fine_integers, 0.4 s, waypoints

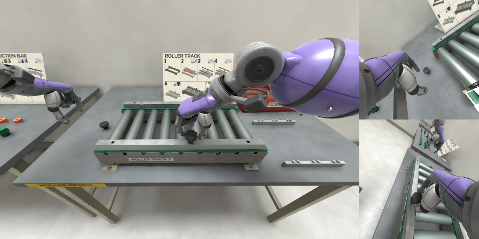R 448 -32 951, 0 0 -100, 26 97 0, 24, tips 15 19 125, 15 72 125, 6 44 70, -10 41 62. L 527 358 967, 0 0 -100, -100 -1 0, 33, tips 15 -13 124, 15 -80 126, 6 -43 74, -10 -40 66. Base. Head 0 39. Camera 202 0 1204, 78 0 -63, 0 -100 0
44798,-3215,95078,4146,31129,32,2378,1484,1930,12457,1495,7187,12526,644,4429,6950,-980,4119,6189,52716,35790,96669,22280,-22103,34,3349,1519,-1334,12420,1522,-8023,12567,619,-4344,7411,-998,-3990,6564,0,0,0,7,6784

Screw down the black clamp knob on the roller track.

44796,-3223,95091,4352,31109,75,1849,-483,2413,12463,3408,6684,12527,643,4429,6872,-977,4118,6156,52734,35722,96704,22261,-22156,22,3456,1551,-1276,12416,1524,-8042,12568,577,-4413,7344,-1001,-3988,6548,31,-37,1,7,6782
